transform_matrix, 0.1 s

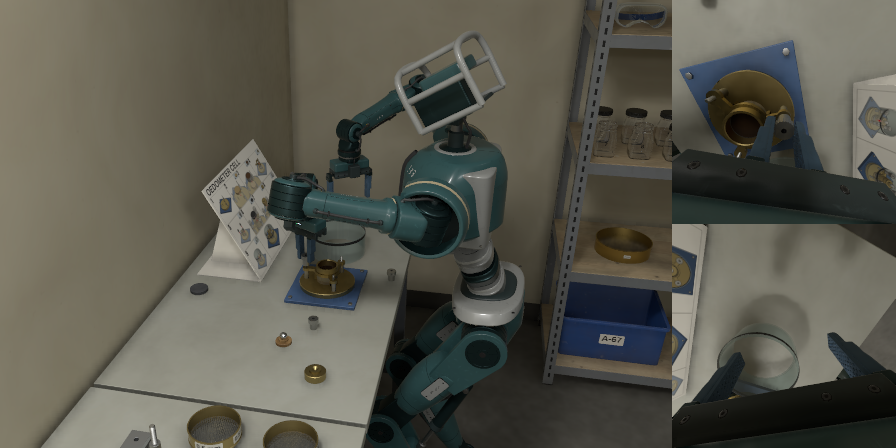R 369 -235 141, 0 0 -100, -75 -66 0, 110. L 399 72 93, 0 -1 -100, 94 -35 0, 24. Base. Camera -175 1576 989, 28 -85 -45, -95 -30 -1
right matrix: 0.656 -0.755 0.000 0.369 -0.755 -0.656 0.002 -0.235 -0.002 -0.001 -1.000 0.141; gripper: 0.110
left matrix: 0.349 0.937 0.002 0.399 0.937 -0.349 -0.006 0.072 -0.005 0.004 -1.000 0.093; gripper: 0.024
base: 0.000 0.000 0.000

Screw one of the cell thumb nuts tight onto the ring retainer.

left matrix: 0.349 0.937 0.002 0.399 0.937 -0.349 -0.006 0.072 -0.005 0.004 -1.000 0.088; gripper: 0.000
